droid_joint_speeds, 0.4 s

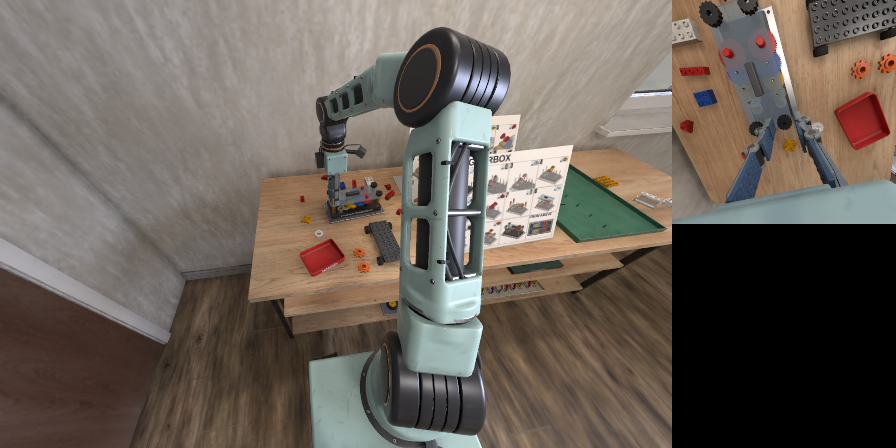R joints 13 36 28 87 -18 62 -78, 573 52 103, 0 0 -100, -99 -11 0, 33. Torso joints 230. Base. Head -8 48. Camera -2 124 605, 66 -9 -74, -14 -99 0

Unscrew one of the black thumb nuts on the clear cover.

[-0.28, -0.06, -0.42, 0.00, 0.29, -0.05, 1.68, 0.76, 0.000, 0.000, 0.000, 0.000, 0.00, 0.00]
